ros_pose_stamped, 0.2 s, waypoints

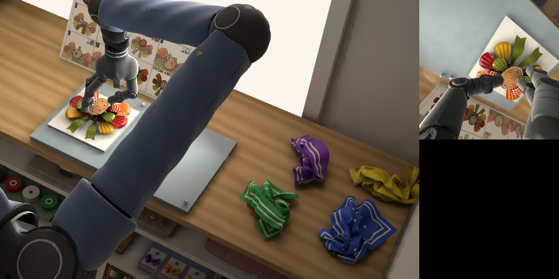R 695 34 89, 0 0 -100, -50 87 0, 43, tips 0 16 158, 15 89 178, -15 75 178. Camera -436 -730 1416, 63 27 -73, 47 -88 8
pose: {position: {x: 0.6951, y: 0.0338, z: 0.0888}, orientation: {x: 0.259, y: -0.966, z: -0.001, w: 0.000}}
gripper: {position: 0.0433}
thumb: {thumb_x: 0.0000, thumb_y: 0.0160, thumb_z: 0.1575}
index: {index_x: 0.0152, index_y: 0.0887, index_z: 0.1782}
middle: {middle_x: -0.0152, middle_y: 0.0748, middle_z: 0.1778}

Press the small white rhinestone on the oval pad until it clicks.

pose: {position: {x: 0.6948, y: 0.0337, z: 0.0845}, orientation: {x: 0.257, y: -0.967, z: 0.003, w: -0.001}}
gripper: {position: 0.0434}
thumb: {thumb_x: 0.0000, thumb_y: 0.0158, thumb_z: 0.1576}
index: {index_x: 0.0152, index_y: 0.0898, index_z: 0.1781}
middle: {middle_x: -0.0152, middle_y: 0.0740, middle_z: 0.1782}
